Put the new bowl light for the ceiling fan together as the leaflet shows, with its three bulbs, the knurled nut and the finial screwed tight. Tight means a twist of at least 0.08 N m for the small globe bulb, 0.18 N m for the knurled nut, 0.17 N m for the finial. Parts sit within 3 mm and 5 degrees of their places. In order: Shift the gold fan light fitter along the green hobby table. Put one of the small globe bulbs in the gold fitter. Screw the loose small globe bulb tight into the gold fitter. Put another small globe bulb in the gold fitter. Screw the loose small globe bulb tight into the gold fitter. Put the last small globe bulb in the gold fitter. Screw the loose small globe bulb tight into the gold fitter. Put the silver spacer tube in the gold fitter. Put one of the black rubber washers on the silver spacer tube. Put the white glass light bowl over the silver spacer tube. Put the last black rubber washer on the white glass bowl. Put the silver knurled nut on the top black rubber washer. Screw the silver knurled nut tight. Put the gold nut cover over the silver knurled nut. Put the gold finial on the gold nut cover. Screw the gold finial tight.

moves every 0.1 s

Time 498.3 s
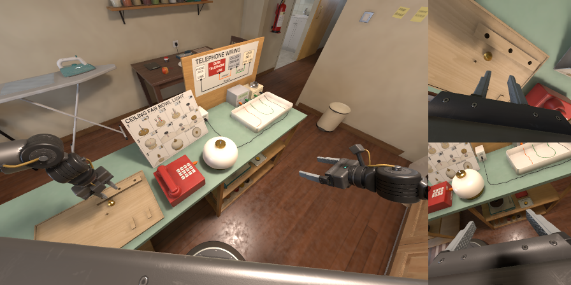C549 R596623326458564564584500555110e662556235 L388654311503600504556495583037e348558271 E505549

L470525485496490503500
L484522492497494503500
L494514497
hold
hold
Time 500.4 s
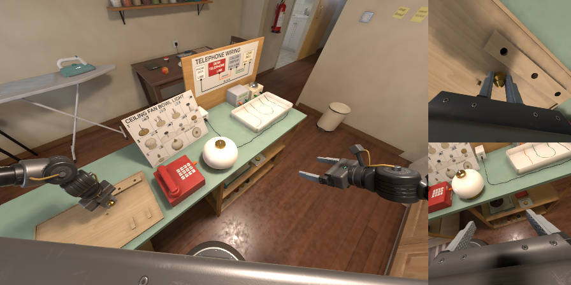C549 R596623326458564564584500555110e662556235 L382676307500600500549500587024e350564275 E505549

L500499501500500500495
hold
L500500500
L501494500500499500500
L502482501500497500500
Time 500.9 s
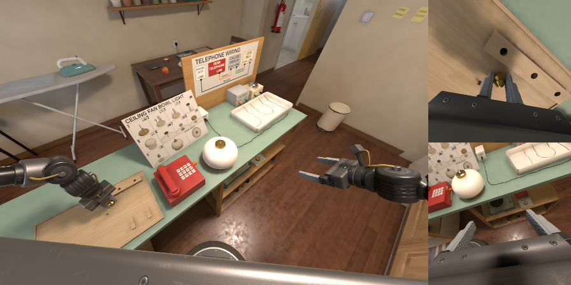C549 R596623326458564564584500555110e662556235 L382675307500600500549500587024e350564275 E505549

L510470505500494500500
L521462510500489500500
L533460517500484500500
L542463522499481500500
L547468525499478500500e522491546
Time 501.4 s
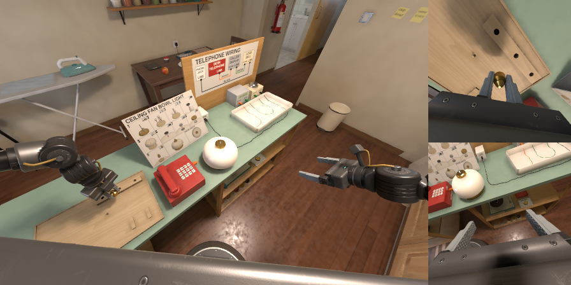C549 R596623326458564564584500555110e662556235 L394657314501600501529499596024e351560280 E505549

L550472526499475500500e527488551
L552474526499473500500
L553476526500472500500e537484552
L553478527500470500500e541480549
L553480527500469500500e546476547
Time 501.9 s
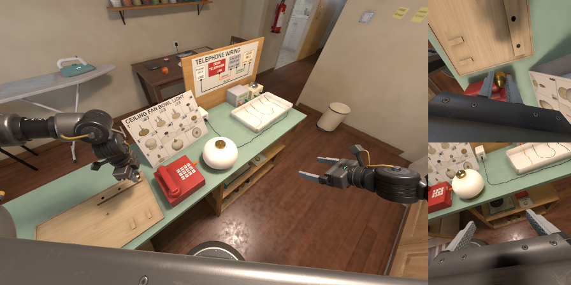C549 R596624326458564564584500555110e662556235 L419645327500600501482499598024e368553306 E505549

L554481527499468500500e548477543
L555481528500468499500e549482537
L555483528500468499500e549485532
L554485527500467500500e552481529
L554485528500467500500e555483526
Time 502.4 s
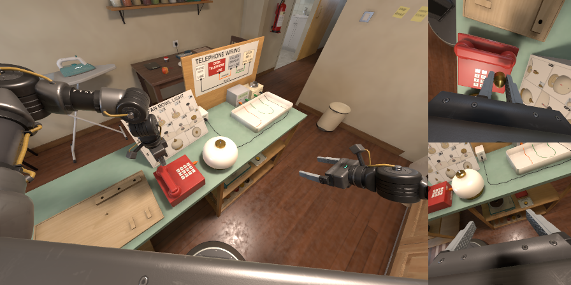C549 R596623326458564564584500555110e662556235 L447635341500600500433500574024e394542324 E505549

L555486528500468500500e554490522
L556487528500469500500e552495518
L555488527500469500500e556489514
L555488528501471500500e559489511
L555489528501473500500e559495508
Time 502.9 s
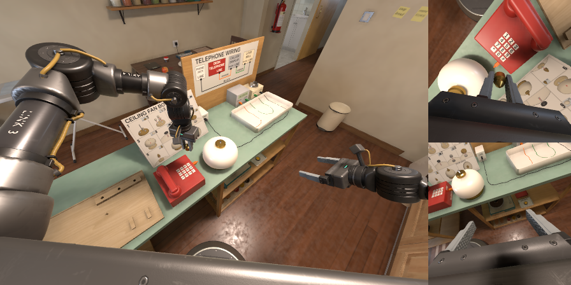C549 R596623326458564564584500555110e662556235 L475629355500600499404500528024e423537333 E505549

L556491528501475500500e560503505
L555493529501476500500e563505501
L554495528501478500500
L549498525501482500500
L540501520501487499500
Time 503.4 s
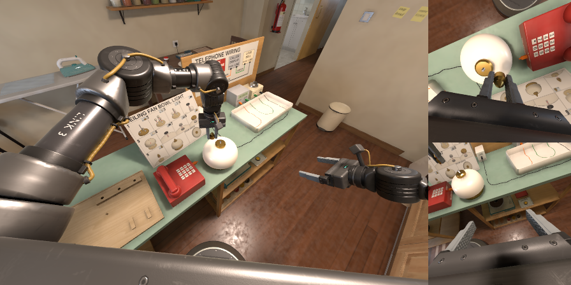C549 R596623326458564564584500555110e662556235 L502626369500600499401500488024e455540333 E505549

L528503515501492499500
L515505509501496500500
L506505505501498500500
L501503502500499500500
hold
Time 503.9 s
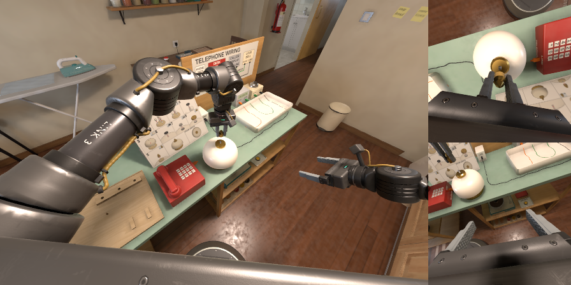C549 R596623326458564564584500555110e662556235 L510628373500600500402500480024e469544330 E505549

hold
hold
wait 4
L500511500
L500522500501500500500
L500525499
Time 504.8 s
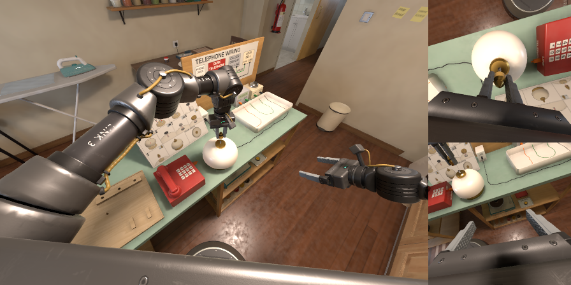C549 R596623326458564564584500555110e662556235 L510632373500600500402500480024e469547330 E505549

L500518500
L500511500
L500506500
L500504499
L500504500
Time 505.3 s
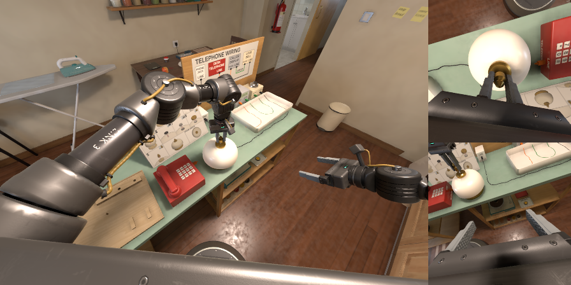C549 R596623326458564564584500555110e662556235 L510638373500600501402500480024e469551330 E505549

L500504500
L500503500
hold
hold
L499500500
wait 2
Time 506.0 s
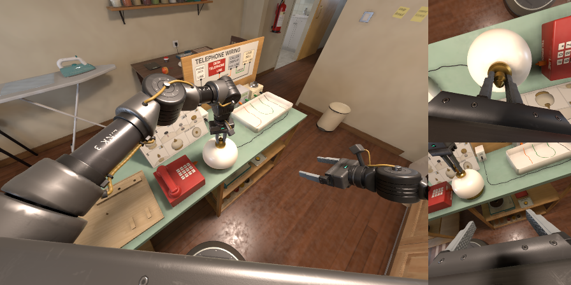C549 R596623326458564564584500555110e662556235 L510640373500600501402500480024e469552330 E505549

L500502500
L500503500500504500500
L500503500500525500500
L500501500500547500500
L499501500500560501500
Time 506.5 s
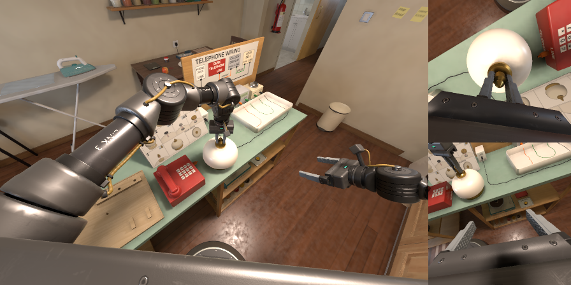C549 R596623326458564564584500555110e662556235 L510640373500600501401500511024e470551330 E505549

L499501500500563501500
L499501500500564501500e501494500
L499501500500564501500
L499501501500564501500e502501501
L499501501501564501500e500503500
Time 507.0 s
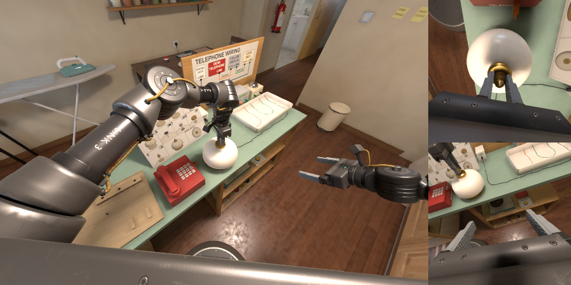C549 R596623326458564564584500555110e662556235 L510641373500600500456500590024e470548330 E505549

L499501501501563501500e500504499
L499501501501564501500
L499501501500563501500e502500501
L499501501500564501500e502503500
L500501501500563500500e500503501
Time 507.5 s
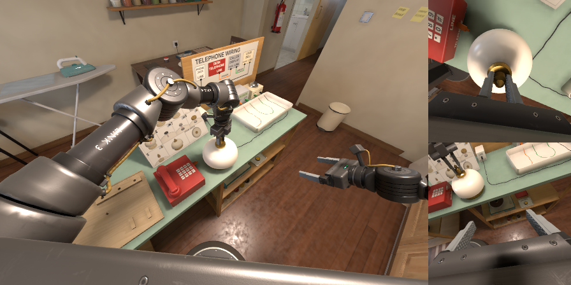C549 R596623326458564564584500555110e662556235 L510640374500600500569500573024e470548330 E505549

L500501501500564500500e501502499
L500501501501563500500e500500498
Re500501500 L500501501501563500500e500501499
L500501501501564501500e501500498
L500501501500563501500e503500499
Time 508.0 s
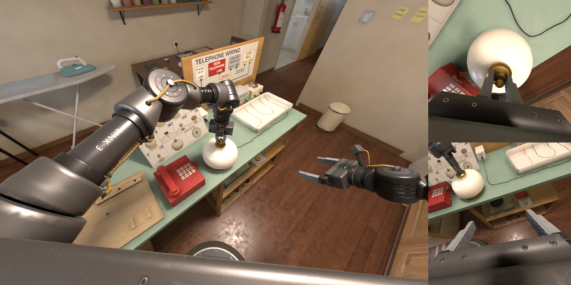C549 R596623326458564564584500555110e662557235 L510641374500600500598500481024e470549330 E505549

L500501501500563501500e503499499
L500501501500564500500e500502500
L500501501500564500500e500502500
L500501501501564500500e500501500
Re501500500 L500501500501563500500e499500499
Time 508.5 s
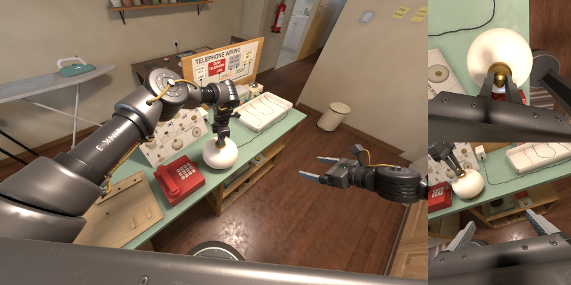C549 R596624326458564564584500555110e662556236 L510641374500600500516500401024e471549330 E505549

L500501500500564500500e499501500
L500501500500565501500
L500501500500560501514
L500500500500539500508
L500499500500516500500
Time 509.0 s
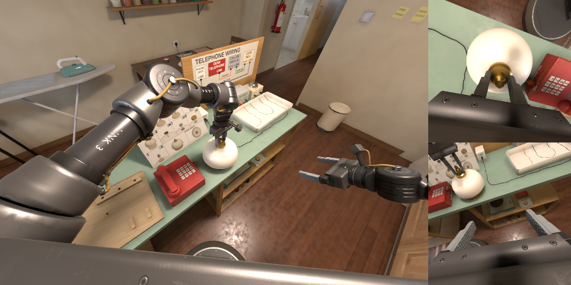C549 R596623326458564564584500555110e662557235 L510641373500600500426500433038e471546329 E505549

hold
hold
hold
hold
hold
L500500501500475500500
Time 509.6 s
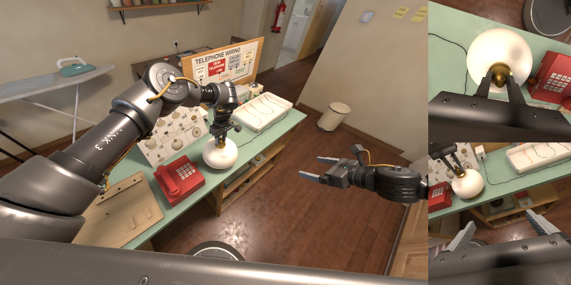C549 R596623326458564564584500555110e662557235 L510641373500600501424500435032e471545329 E505549

L499500501500450500500
L499500500500437499500
L499500500500437499500
L499500500500437500500
L499500500500436500500
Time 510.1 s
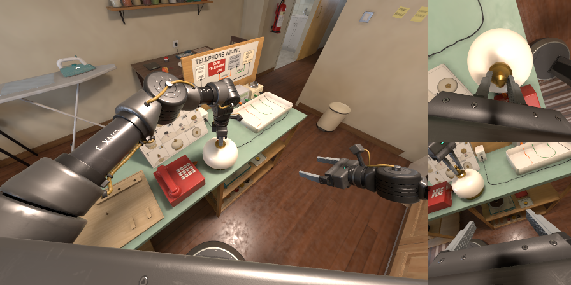C549 R596623326458564564584500555110e662557235 L510640374500600500513500401032e470552330 E505549

L500500499500437500500
L500500499500436500500e501504499
L500501500500437500500e501499499
Re500499501 L500500500500437500500e500498499
L500500499500437499500e498501501
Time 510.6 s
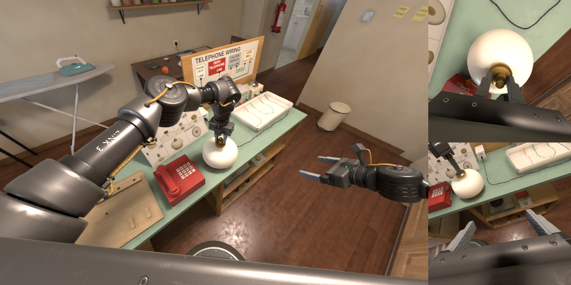C549 R596622326458565564584501555110e662556235 L510640373500600500594500467032e471553330 E505549

L500499500500436499500e498498500
L498501500500437500500e500500500
L499499500500437500500e500500501
L500499500500436500500e501500500
L500500500500437500500e501501499
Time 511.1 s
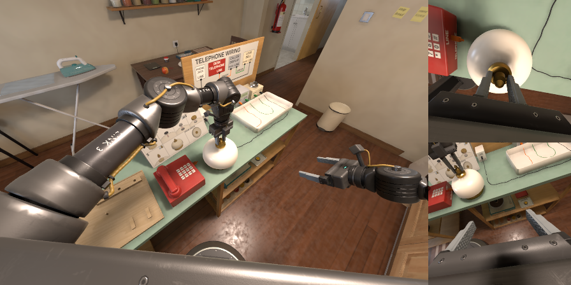C549 R596623326458564564584500555110e662556235 L510641373500600500571500570032e470554330 E505549

L500500500500436500500e502500499
L500500500500436500500e499499500
Re500497501 L500500500500437499500e499499500
L500500499500437499500e499502501
L499498500500437499500e499499501
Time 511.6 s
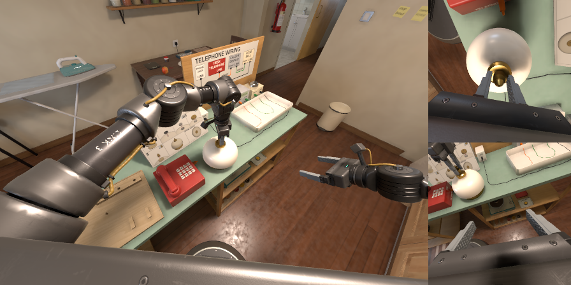C549 R596622326458564564584500555110e662555235 L510640374500600501480499598032e470553330 E505549

Re500501500 L499503499500436500500e501501499
L500500501500436500500e502499499
L501500499500437500495e501501499
L500498500500437499500
L499499499500441499500
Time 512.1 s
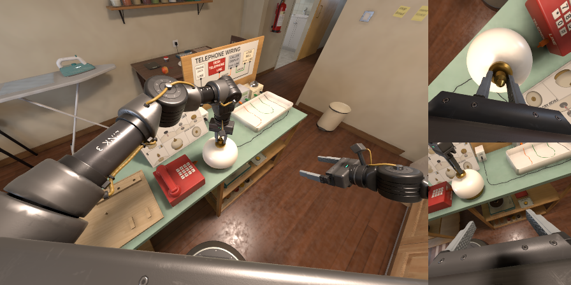C549 R596622326458564564584500555110e662556235 L510639374500600501401499514027e470554330 E505549

L499500500500461499495
L499500500500484500500
L500501500500497500495
hold
hold
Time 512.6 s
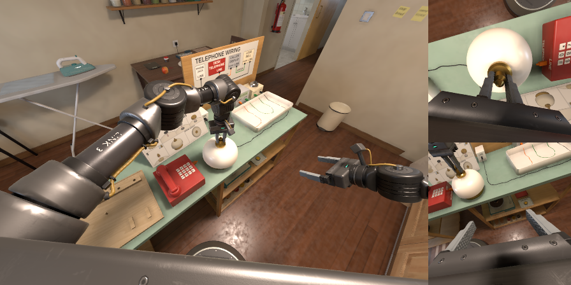C549 R596622326458564564584500555110e662556235 L510639374500600501402500479024e470556330 E505549

hold
hold
hold
L500501500500525500500
L500501500500550500500
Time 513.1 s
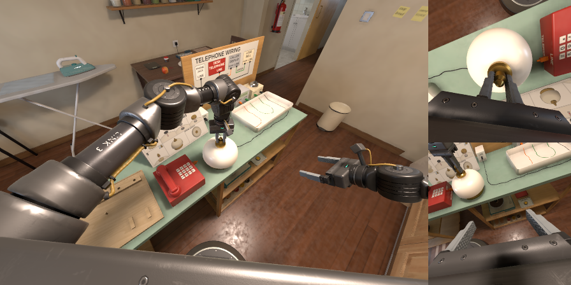C549 R596622326458564564584500555110e662556235 L510639374500600501400500500024e470555330 E505549

L500501500500563501500
L500501500500564501500
L500501500500563501500e501485501
L499501500500564501500
L499501500500564501500
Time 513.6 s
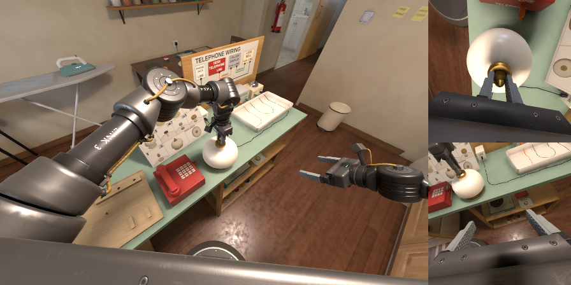C549 R596622326458564564584500555110e662556235 L510639374500600500446500584024e470549330 E505549

L499501500500563501500e501495500
L499501501501563501500e500501500
L499501501501563501500e500503500
L499501501500564501500
L499501501500563500500e500500500
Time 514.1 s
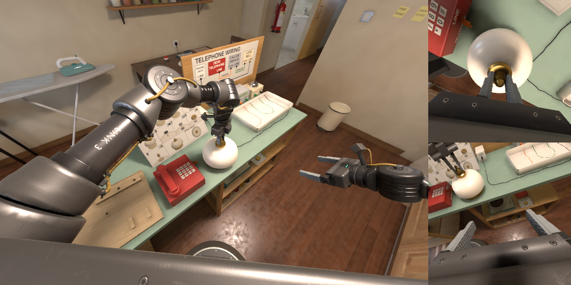C549 R596622326458564564584500555110e662556235 L510639373500600500562500579024e470547330 E505549

L499501501501563500500e498501500
Re500500500 L499501501501563500500e498502500
L499501501500563500500e499500501
L500501501500564501500e501501501
L500501501501563501500e500501500
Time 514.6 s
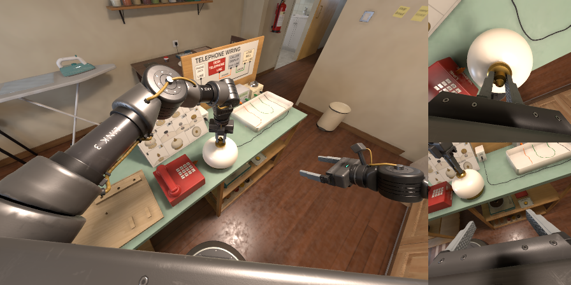C549 R596621326458564564584500555110e662555235 L510639373500600500598500480024e470547330 E505549

L500501501500563500500e500500501
L500501501500563500500e500500500
L500500501500563500500e501501499
L501500501500564500500e500500501
L501500501501564501500e500500501
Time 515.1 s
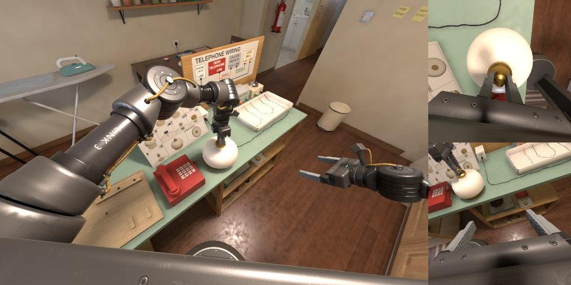C549 R596622326458564564584500555110e662556235 L510640373500600500526500403024e470547330 E505549

R500500500 L501500501501564500500e500500499
L501500501500563500500e500500501
L501500501500564500500
L501500501500559500514
L501500500500539501508
